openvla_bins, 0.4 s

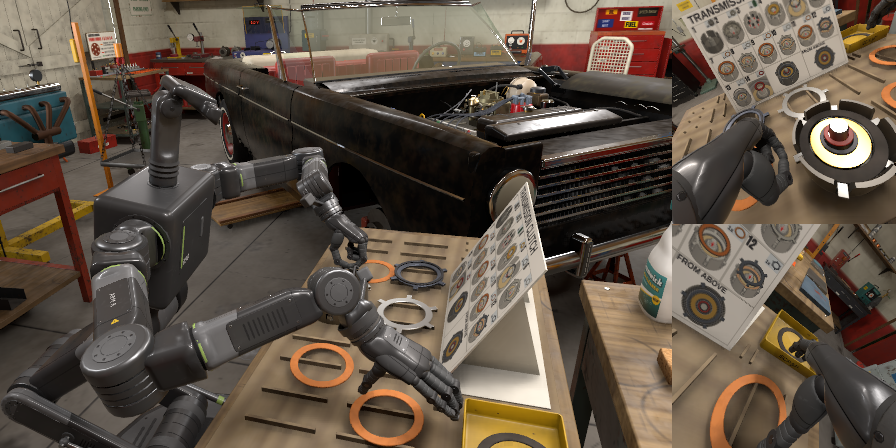R 115 277 779, 8 92 37, 95 5 -32, 96, tips 15 -27 115, 21 119 115, 4 120 117, -13 121 113, -28 116 93. L 31 113 1196, -6 99 11, -96 -9 27, 0, tips 17 -40 106, 19 -50 107, 7 -44 68, -10 -41 60, -21 -41 55. Base. Camera 642, -3 -92 -40

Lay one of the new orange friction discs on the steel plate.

109 141 145 130 111 127 255 128 128 128 128 128 128 128 128 128 128 128 128 128 128 128 128 128 128 128 128 128 0 128 128 128 128 128 128 128 128 128 128 128 128 128 128 128 128 128 128
